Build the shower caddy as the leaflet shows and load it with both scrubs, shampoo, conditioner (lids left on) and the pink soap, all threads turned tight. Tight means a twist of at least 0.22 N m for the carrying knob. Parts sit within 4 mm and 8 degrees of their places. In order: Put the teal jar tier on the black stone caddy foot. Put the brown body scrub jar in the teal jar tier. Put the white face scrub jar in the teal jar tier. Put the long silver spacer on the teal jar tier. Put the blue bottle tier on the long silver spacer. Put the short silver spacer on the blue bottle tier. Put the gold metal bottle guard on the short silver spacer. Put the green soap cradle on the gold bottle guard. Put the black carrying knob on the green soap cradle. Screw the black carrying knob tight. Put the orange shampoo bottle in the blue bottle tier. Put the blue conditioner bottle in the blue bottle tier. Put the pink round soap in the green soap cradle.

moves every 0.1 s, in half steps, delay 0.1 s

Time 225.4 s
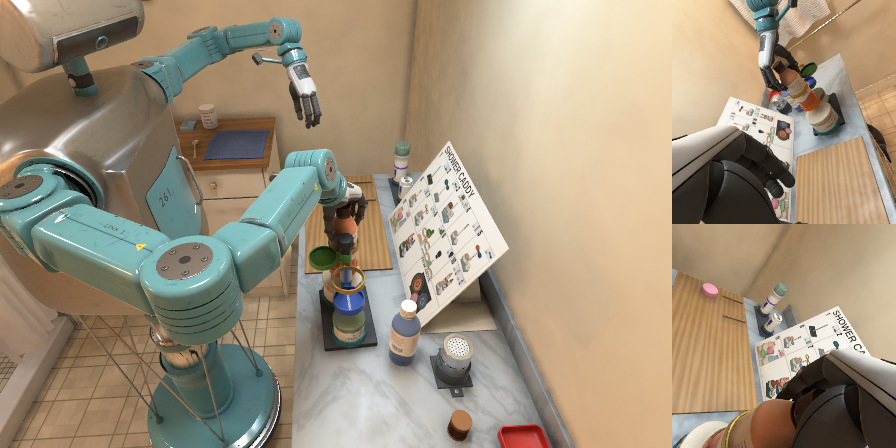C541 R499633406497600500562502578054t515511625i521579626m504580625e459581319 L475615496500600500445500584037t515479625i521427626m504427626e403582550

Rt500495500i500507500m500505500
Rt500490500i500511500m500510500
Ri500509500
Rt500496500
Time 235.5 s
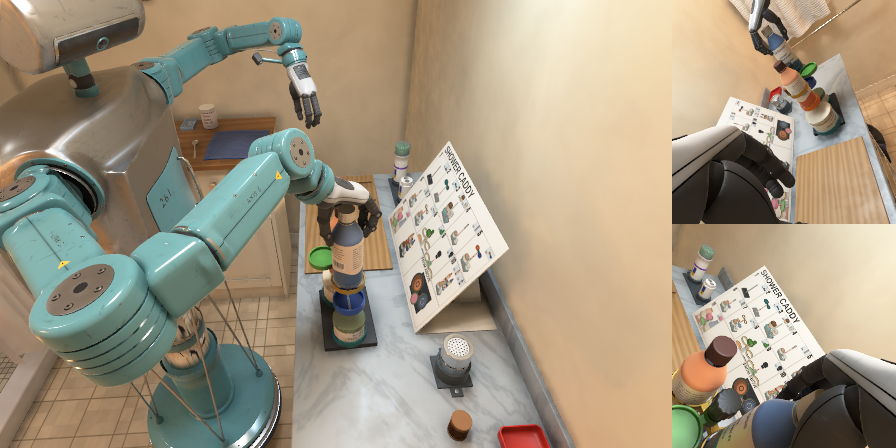C541 R501616380501600499588500548050t515514624i521578626m504578625e446572303 L475615496500600500445500584037t515479625i521427626m504427626e403582550

R500510502
R500510502
R500508500
R500508500t500516498m501493498
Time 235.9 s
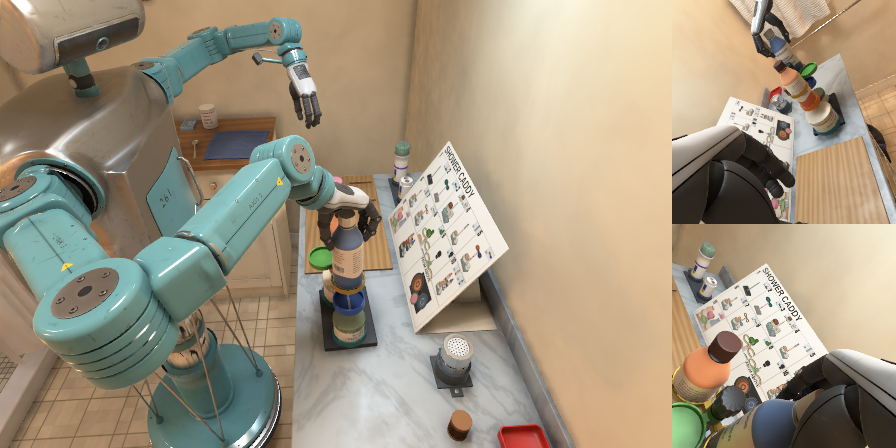C541 R501618380501600499588500548050t515514624i521578626m504578625e446573303 L475615496500600500445500584037t515479625i521427626m504427626e403582550

R500510500
R500510500
R500510500
R498510500
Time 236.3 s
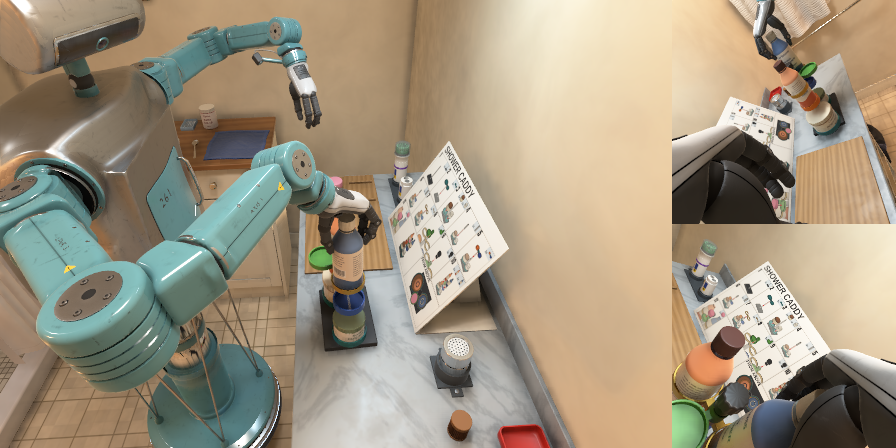C541 R501620380501600499588499548050t515513624i521578626m504578625e446574303 L475615496500600500445500584037t515479625i521427626m504427626e403582550

R498510500
R500510500
R500510500
R500510500
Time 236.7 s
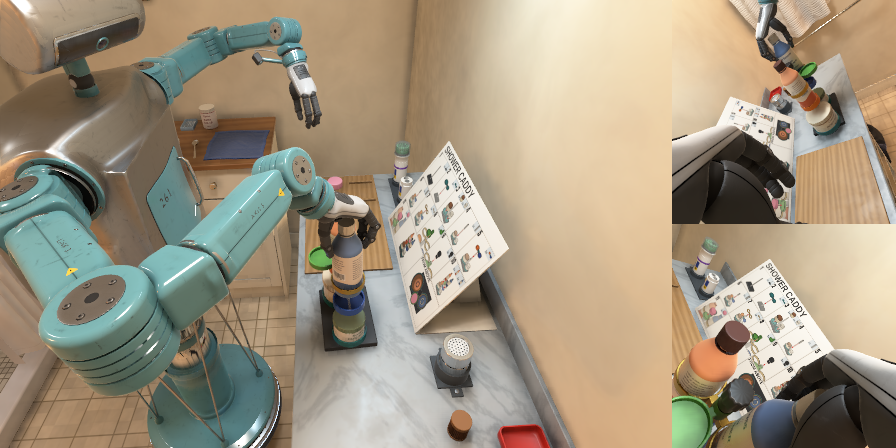C541 R501623380501600499588499548050t515513624i521578626m504578625e446576303 L475615496500600500445500584037t515479625i521427626m504427626e403582550

R500510500
R500510500
R500510500
R500510500
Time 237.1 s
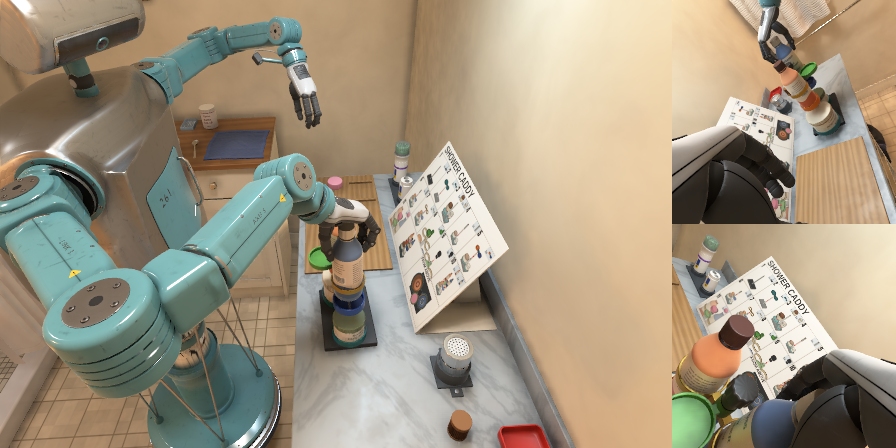C541 R501625380501600499588500548050t515513624i521578626m504578625e447577303 L475615496500600500445500584037t515479625i521427626m504427626e403582550

R500510500
R500510500
R500510500
R500510500
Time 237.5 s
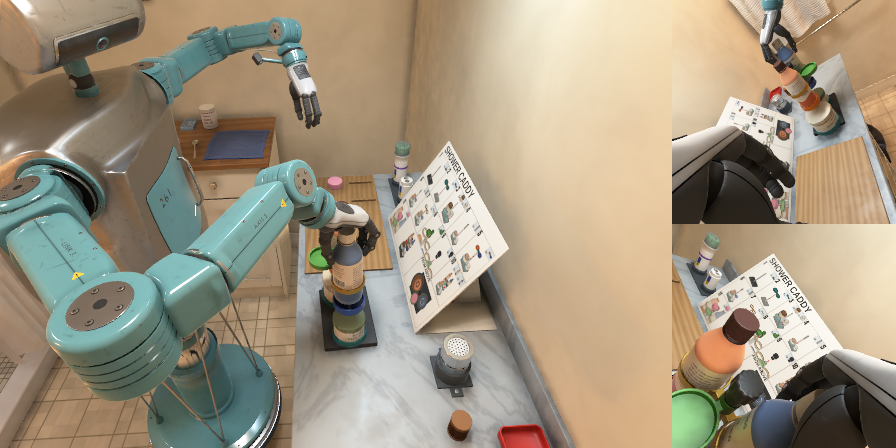C541 R501628380501600499588500548050t515513624i521578626m504578625e447578303 L475615496500600500445500584037t515479625i521427626m504427626e403582550

R500508500
R500506500
hold
hold
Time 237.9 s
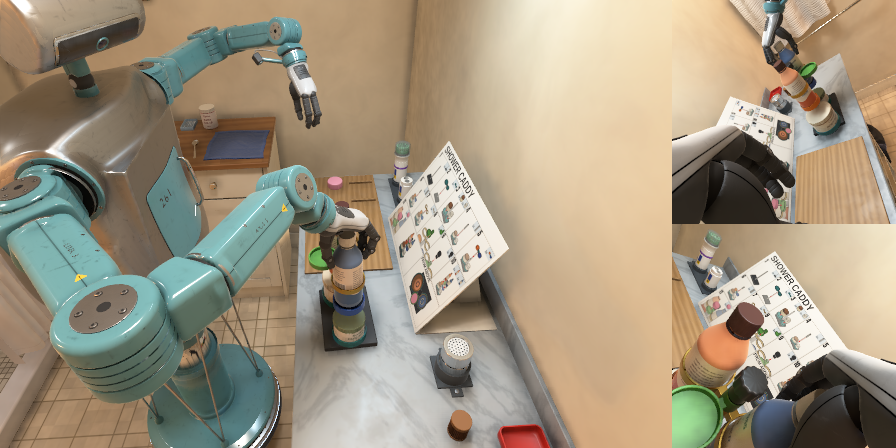C541 R501630380501600499588499548050t515513624i521578626m504578625e447579303 L475615496500600500445500584037t515479625i521427626m504427626e403582550

hold
R500500500
R500504500
R500508500
R500508500
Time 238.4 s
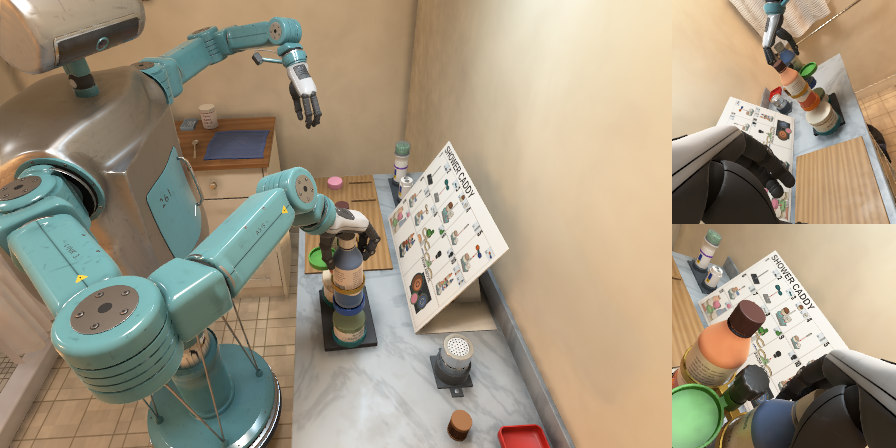C541 R501631380501600499588499548050t515513624i521578626m504578625e447579303 L475615496500600500445500584037t515479625i521427626m504427626e403582550

R500508502
R500508502
R500508500
R500506500
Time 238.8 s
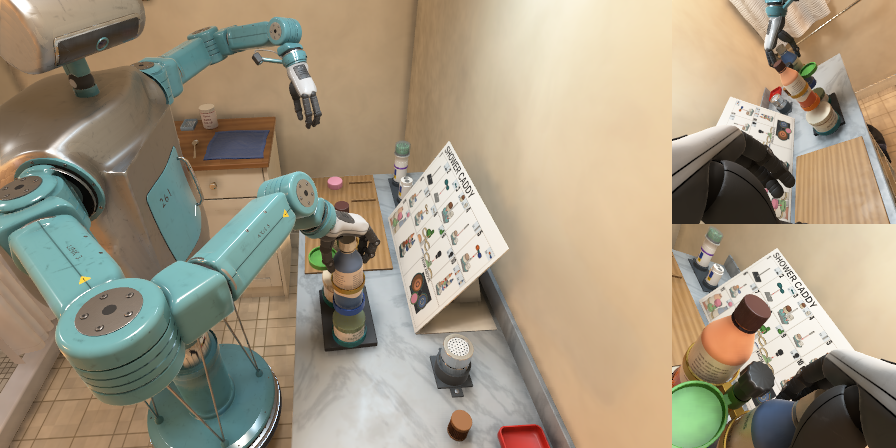C541 R501633380501600499588500548050t515513624i521578626m504578625e447580303 L475615496500600500445500584037t515479625i521427626m504427626e403582550

R500506500t500508499i500495499m500497499
Rt501500500i500499500m500499500
Rt500499500i500501500m500501500
Rt500499500i500502500m500502500
Rt500499500i500502500m500503500
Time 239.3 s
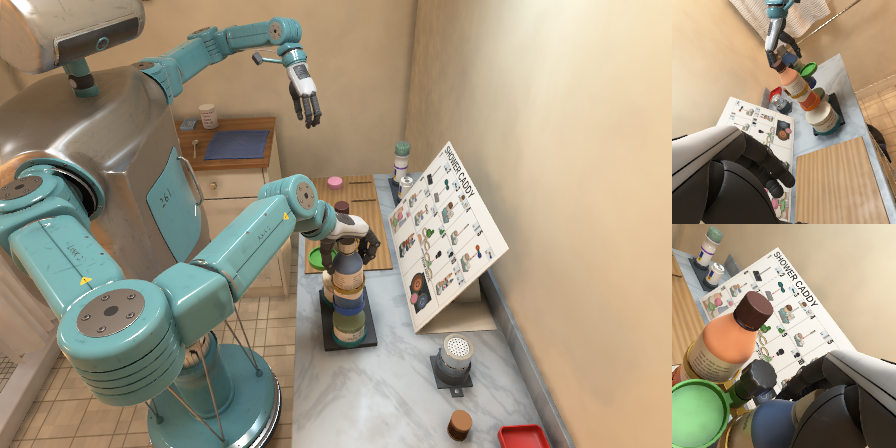C541 R501634380501600499588499548053t515511624i522579626m504579625e447581303 L475615496500600500445500584037t515479625i521427626m504427626e403582550

Rt500498500i500503500m500503500
Rt500493500i500509500m500508500
Rt500492500i500510500m500509500
Rt500494500
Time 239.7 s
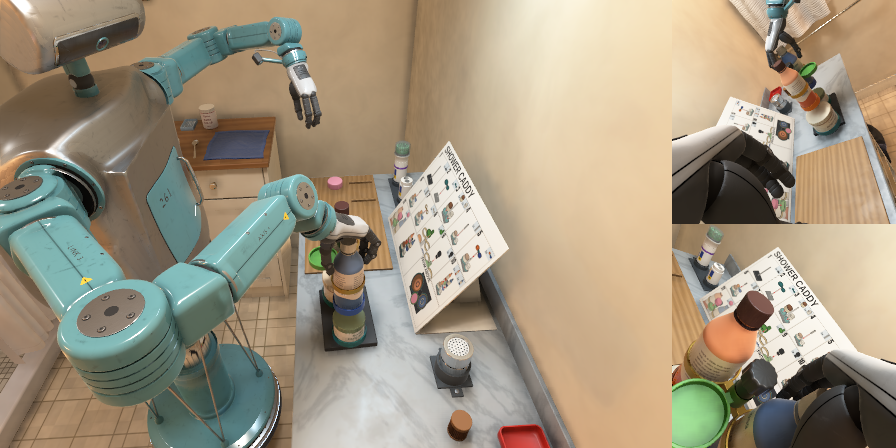C541 R501634380501600499588499548060t515509625i522583626m504584625e447581303 L475615496500600500445500584037t515479625i521427626m504427626e403582550

hold
hold
Ri499500500
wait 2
R500476500e498480500 L503480505500502500500
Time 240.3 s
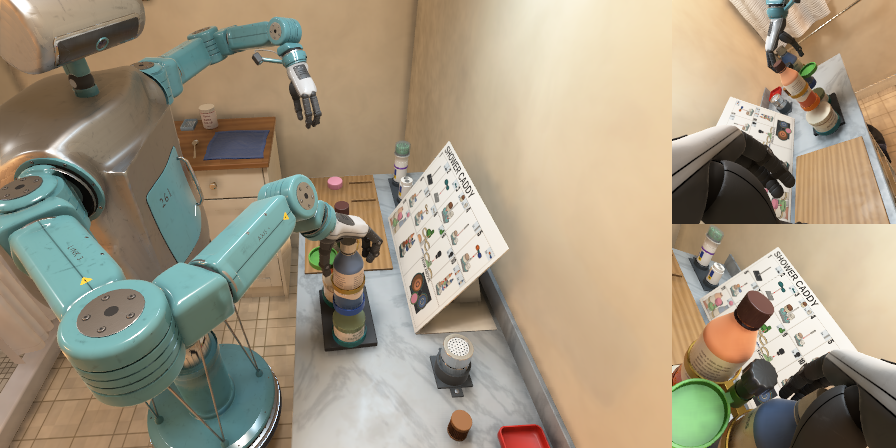C541 R501634380501600499588499548073t515503624i521591626m504590625e447581303 L475615496500600500445500584037t515479625i521427626m504427626e403582550

R500448498500498500500 L509466515
R499420496500494500500 L522490535500504500500
R499410489500490500500 L534532552500504500500t500501500i500499500m500499500
R494414467500484500500 L537564557500504500500t500506500i500493500m500493500
